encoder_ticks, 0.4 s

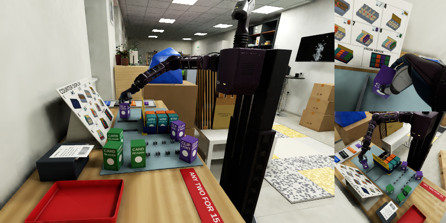R joints 90 50 -117 77 65 -26 79, 636 -260 103, 15 38 -91, 93 -36 0, 31, tips 13 9 104, 13 67 105, 5 37 54, -8 34 49, -18 33 44. Torso joints 753. Base. Camera 583 772 386, -21 -93 -30, -98 21 4
3077,2612,717,2930,2790,1756,2950,31,13,9,104,13,67,105,5,37,54,-8,34,49,-18,33,44,753,0,0,2048

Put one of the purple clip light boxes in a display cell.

3215,2667,716,3045,2874,1650,2888,16,14,25,103,14,52,103,5,38,53,-9,35,48,-17,34,44,755,0,0,2048
